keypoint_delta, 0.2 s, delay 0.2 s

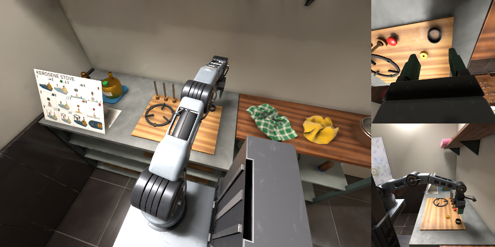R 165 617 702, 0 100 0, 97 0 -23, 64. Base. Head -75 52. Camera 764, 0 79 61, 100 0 0

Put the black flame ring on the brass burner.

R500530500 B500500500 E500500
